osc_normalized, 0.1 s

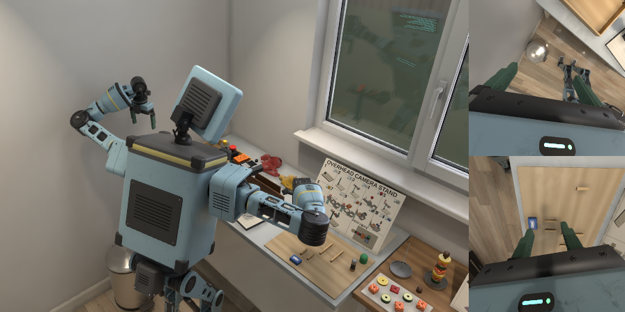R 267 -447 163, -1 0 -100, 100 -10 -1, 53. L 333 420 405, 0 1 -100, 1 -100 -1, 110. Base. Camera -996 -820 1370, 73 40 -55, 48 -88 0

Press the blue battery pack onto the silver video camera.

[-0.091, -0.042, -0.084, -0.002, -0.006, -0.072, 0.03, 0.000, 0.000, 0.000, 0.000, 0.000, 0.000, -1.00, 0.000, 0.000, 0.000]
